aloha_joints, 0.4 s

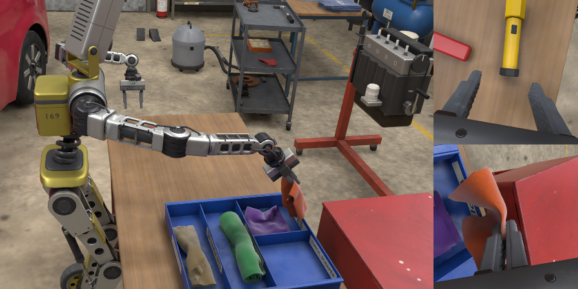R joints 86 33 -92 37 87 -45 -85, 733 -366 187, 65 0 -76, 76 1 65, 4. L joints 106 112 -116 114 102 -81 -89, 249 430 117, 1 -37 -93, -100 0 -1, 60. Torso joints 433. Base. Camera 67 -1705 1130, 24 84 -49, 97 -23 7
[1.848, 1.953, -2.021, 1.982, 1.782, -1.415, -1.561, 0.54, 1.506, 0.575, -1.602, 0.648, 1.525, -0.784, -1.475, 0.04, 0.433, 0.000, 0.000, 0.000]

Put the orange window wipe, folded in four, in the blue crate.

[1.848, 1.953, -2.022, 1.981, 1.782, -1.414, -1.561, 0.54, 1.445, 0.560, -1.588, 0.617, 1.519, -0.739, -1.492, 0.02, 0.433, 0.000, 0.000, 0.000]
